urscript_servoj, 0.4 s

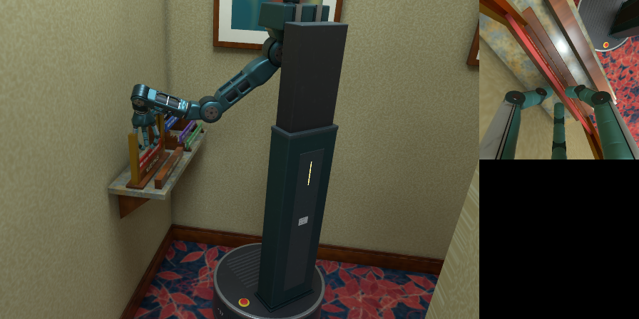R joints -71 43 68 -41 -105 -112, 314 454 894, -3 -8 -100, -97 22 1, 24, tips 0 -21 152, 18 10 152, -18 10 152. Torso joints 655. Base. Camera -1116 934 1529, 76 -50 -42, -53 -85 5
servoj([-1.2318, 0.7545, 1.1814, -0.7206, -1.8397, -1.9471])
rq_move(213)
set_thumb([0.000, -0.021, 0.152])
set_index([0.018, 0.010, 0.152])
set_middle([-0.018, 0.010, 0.152])
set_torso([0.655])
set_base([0.000, 0.000, 0.0000])

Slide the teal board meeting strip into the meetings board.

servoj([-1.2308, 0.7535, 1.1833, -0.7208, -1.8406, -1.9489])
set_index([0.017, 0.010, 0.152])
set_middle([-0.017, 0.011, 0.152])
set_torso([0.698])
set_base([0.000, 0.000, 0.0001])
